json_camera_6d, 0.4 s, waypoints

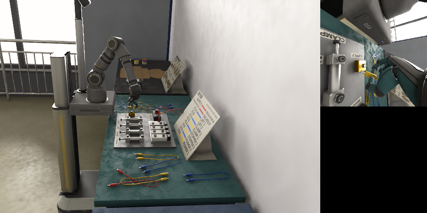R -170 3 1853, 32 71 62, -63 -33 70, 2, tips 15 28 90, 19 46 92, 6 38 52. Base. Camera 832, 6 -92 -39
{"arm": {"position": [-0.170, 0.003, 1.853], "rotation": [-0.711, 0.616, -0.341, -0.627, -0.334, 0.704], "gripper": 0.002, "thumb": [0.015, 0.028, 0.090], "index": [0.019, 0.046, 0.092], "middle": [0.006, 0.038, 0.052]}, "base": [0.000, 0.000, 0.000]}

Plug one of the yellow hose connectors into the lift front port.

{"arm": {"position": [-0.187, 0.027, 1.770], "rotation": [-0.603, 0.796, -0.043, -0.525, -0.356, 0.773], "gripper": 0.000, "thumb": [0.017, 0.038, 0.086], "index": [0.018, 0.037, 0.086], "middle": [0.006, 0.038, 0.053]}, "base": [0.000, 0.000, 0.000]}
